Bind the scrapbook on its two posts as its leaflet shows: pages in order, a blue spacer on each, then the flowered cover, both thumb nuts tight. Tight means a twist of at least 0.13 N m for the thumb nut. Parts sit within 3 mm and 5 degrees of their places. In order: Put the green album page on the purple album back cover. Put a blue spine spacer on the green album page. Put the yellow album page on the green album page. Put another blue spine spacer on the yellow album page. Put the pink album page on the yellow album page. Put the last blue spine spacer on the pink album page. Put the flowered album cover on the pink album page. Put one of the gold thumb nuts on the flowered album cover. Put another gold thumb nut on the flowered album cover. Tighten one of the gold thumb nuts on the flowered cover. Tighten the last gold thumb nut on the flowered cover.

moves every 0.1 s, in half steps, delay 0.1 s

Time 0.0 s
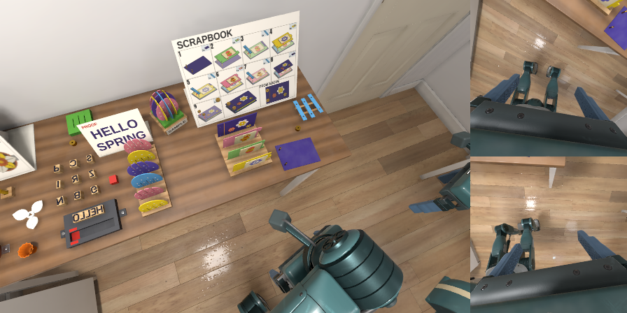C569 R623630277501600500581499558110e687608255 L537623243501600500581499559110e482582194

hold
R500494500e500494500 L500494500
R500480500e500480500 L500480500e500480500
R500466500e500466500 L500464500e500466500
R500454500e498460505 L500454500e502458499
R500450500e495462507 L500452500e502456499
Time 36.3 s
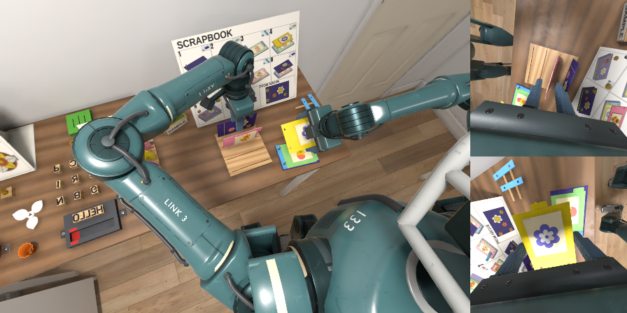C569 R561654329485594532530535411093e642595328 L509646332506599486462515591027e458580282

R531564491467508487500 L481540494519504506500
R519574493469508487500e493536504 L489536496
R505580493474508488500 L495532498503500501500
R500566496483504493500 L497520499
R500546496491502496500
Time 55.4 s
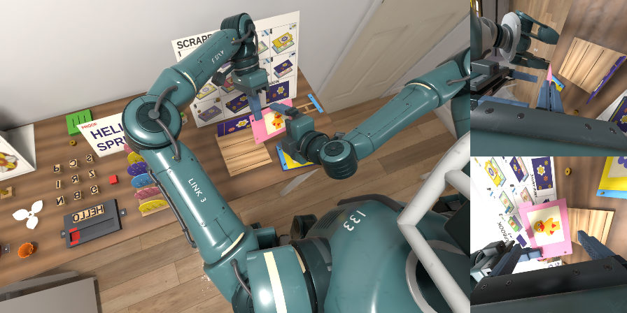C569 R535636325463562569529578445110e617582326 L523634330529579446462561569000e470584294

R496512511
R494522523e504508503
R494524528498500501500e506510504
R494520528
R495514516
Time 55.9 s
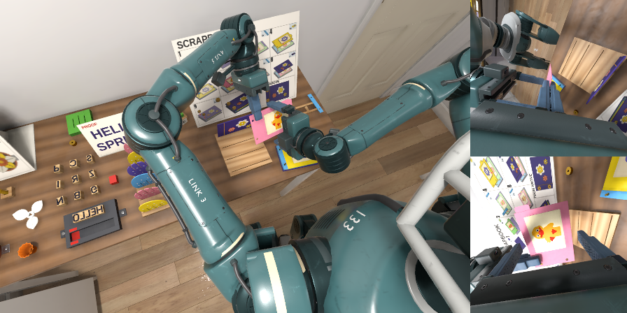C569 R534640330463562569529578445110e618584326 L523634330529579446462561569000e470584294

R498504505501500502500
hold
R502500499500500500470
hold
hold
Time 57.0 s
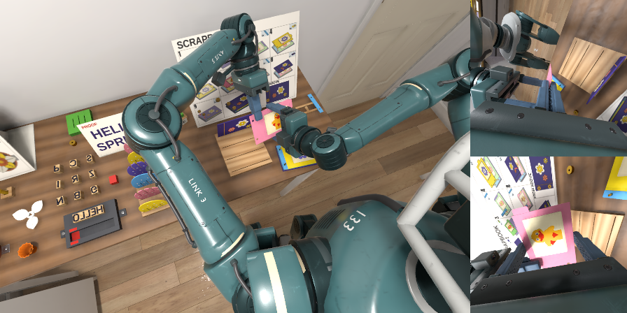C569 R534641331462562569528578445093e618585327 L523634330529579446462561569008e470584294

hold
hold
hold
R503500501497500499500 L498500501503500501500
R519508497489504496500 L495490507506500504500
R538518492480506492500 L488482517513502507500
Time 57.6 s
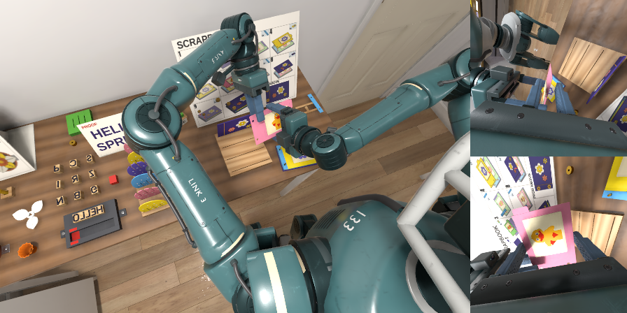C569 R534641331462563568529578444093e619585327 L523634330529579447462561570027e470584294

R554526491472508489500 L477486525521506512500
R561528492470510488500 L465498529530508514500
R565530492469510487500 L457518526532508515500e483482479
R566532494467510487500 L453538521530506514500e477490476
R563530496467510487500 L454548521531506513500
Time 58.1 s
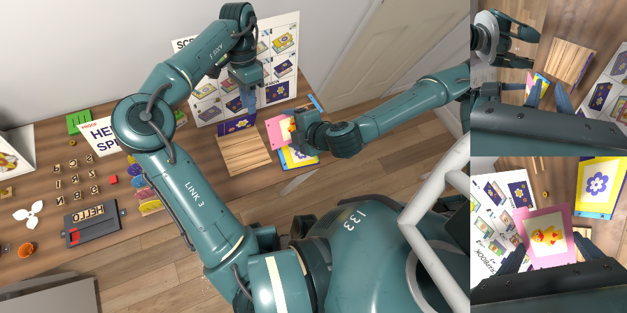C569 R548648329474581553530559425093e631588328 L515633336518592464461540583027e469579291

R560528495467508487500 L458550519532508515500
R557532494467508487500 L461550515532508515500
R553540494469510487500 L462550513531506513500
R541552493469510487500 L468544512525506510500
R529564490469510487500e506530504 L476536510517504507500
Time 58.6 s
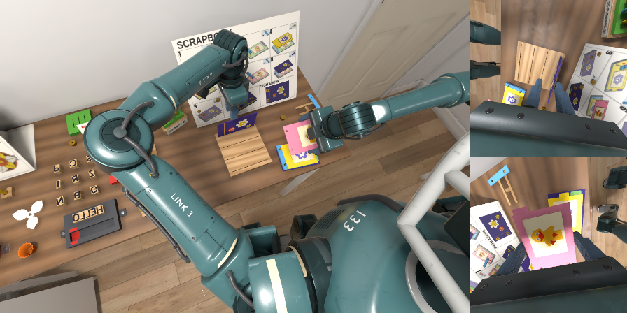C569 R565657327488596526528529408093e644593327 L504647341503600492463508593027e460580284

R517576489470510488500e492540506 L486532507510502502500
R507582492472508489500e481546507 L492528502
R502568495480504492500 L497516499500500500500
R501546497491502496500
R502522499497502499500
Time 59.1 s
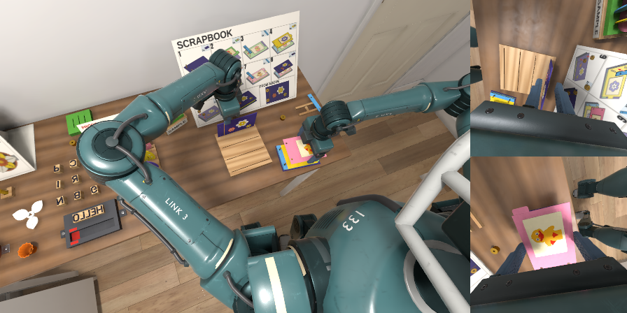C569 R569676325500600501522501402093e642604328 L500655342501600501465500594027e458583282

hold
hold
hold
hold
R492502497
R485506496
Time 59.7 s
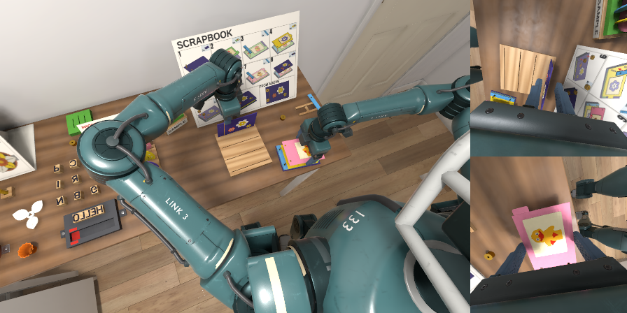C569 R569679325500600499521499402093e642605328 L500654342500600501465500594027e458583282

R481508494
R486506494
R491506496
R497508499
R499506503
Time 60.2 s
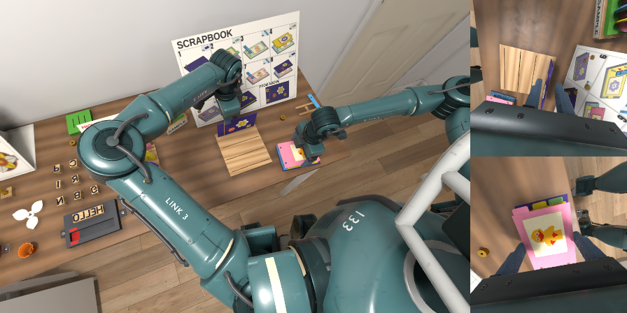C569 R565681324500600499521499402093e638607329 L500654342500600500465500594027e458583282

R499504503
R497504499
R498504496
R502504495
R504504496
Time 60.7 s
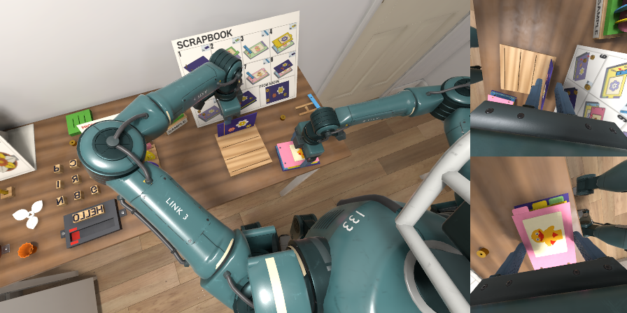C569 R565682324499600500521500402093e637607329 L500654342500600501465500594027e458583282

R504502500
R504502503500498500500 L500500500
R499502507500494500500
R496504506500492500500
R498504496500504500500
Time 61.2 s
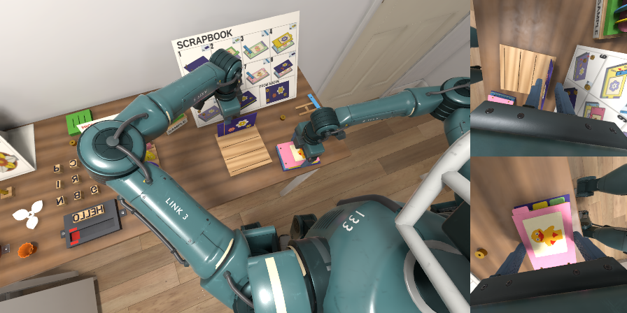C569 R565683324500600499524499403093e638608329 L500655342500600500465500594027e458583282

R502504490500516500500
R502502495500502500500
R499502503500486500500
R499502503500498500500
R501504497500514500500
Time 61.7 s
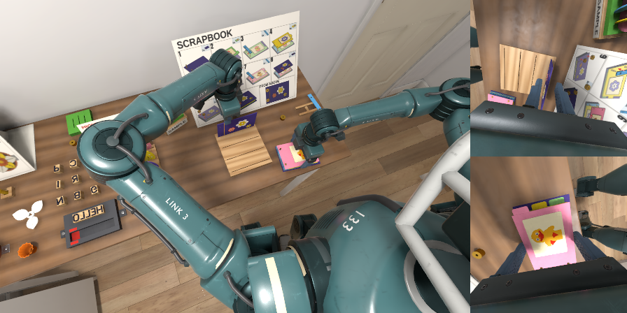C569 R565683324500600499524499403093e638608329 L500655342500600500465500594027e458583282

R502506499500508500500
R502506504502496499500
R502506504501494497500
hold
hold
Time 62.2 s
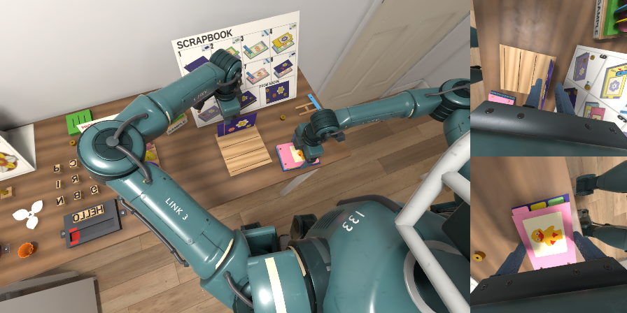C569 R566684324500600499521499402093e638609329 L500655342500600500465500594027e458583282

hold
R498504501 L497524504500498500500e504500507
R498506501 L496546504e503510510
L495552503500498500500
L498544501
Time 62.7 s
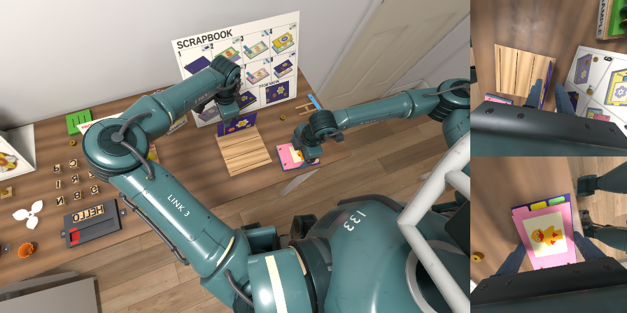C569 R565685324500600499522499402093e637609329 L500661343500600500464500593027e458584283

L500526500
hold
hold
R500502500500500500515 L500500500500500500474
hold
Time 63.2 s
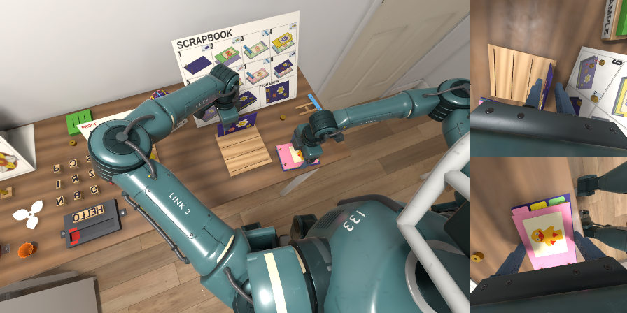C569 R565685324500600499522499402094e637609329 L500666343500600500464500593026e458587284

hold
hold
hold
hold
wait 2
R503476505500498500500 L499480498495498498500
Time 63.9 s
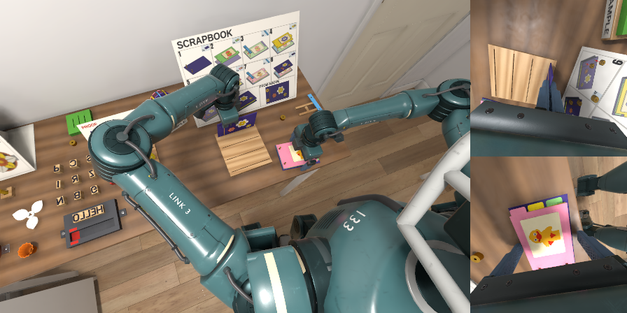C569 R565685324500600499522499402108e637609329 L500666343500600500464500593002e458587285

R508452516500494500500 L498458496487496496500
R521456547500492500500 L502438495478494491500
R533472575500490500500 L504426494471494487500
R540484594500488500500 L504422496468494485500
R540488598500488500500 L502424490468494485500
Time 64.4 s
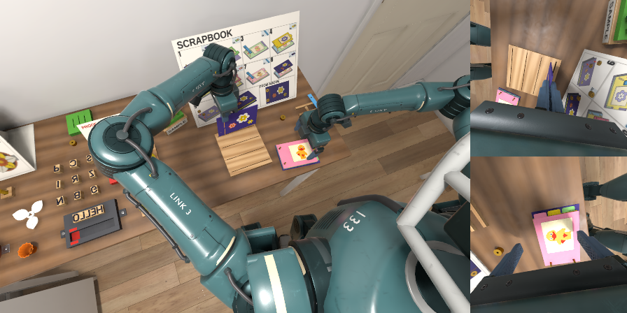C569 R570677334500600499527499404108e643605328 L500653342507599485461517591002e460584286

R539494597500488500500 L496430475469494487500
R540498594500488500500 L487438462469494487500
R542498593502488499500 L474458448468494485500e487498487
R542496593502488499500 L461476439470494484500e474502475
R539496592500490500500 L457488436476494487500
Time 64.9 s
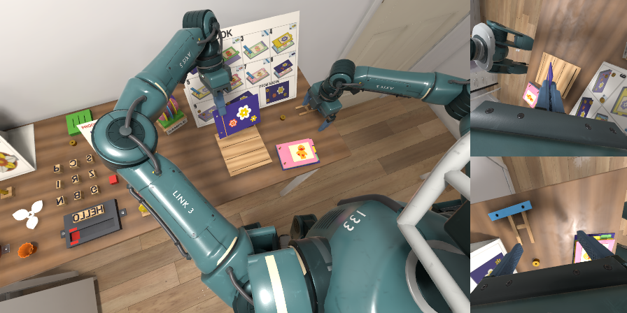C569 R580675357500600499537499407108e647605327 L498636335520589460460545580002e461583286

R538500589500492500500 L462492438482496491500
R527514563 L470494450489498496500
R515526535 L479496462
R505518515 L488498477
R503506505
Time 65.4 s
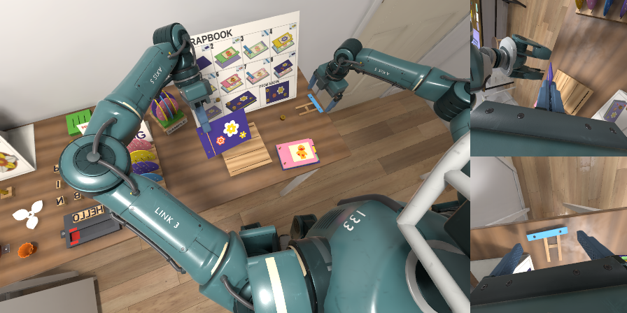C569 R590677379500600498544499410108e642608328 L488633319529579447462561569002e452584276

hold
hold
R498518496502502499495
R500534496
R498536496500502500500
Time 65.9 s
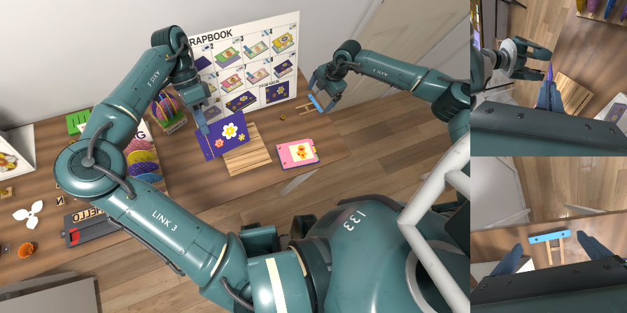C569 R590679380500600499543499410108e642609328 L487633318529579446462561569002e452584275

R499528498
R498516501
hold
hold
R502500499500500500477
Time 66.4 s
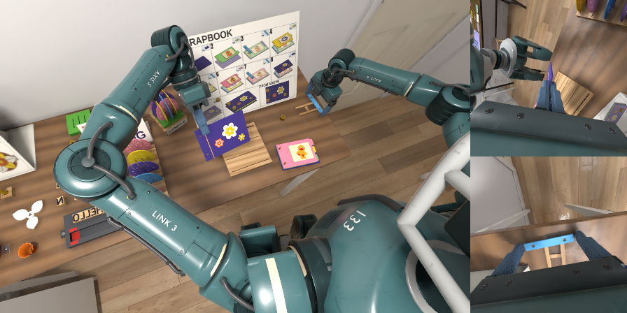C569 R590686379500600499542499409103e641612328 L487633318529579446462561569002e452584275

hold
R500500500
hold
hold
hold
R496476493500502500500
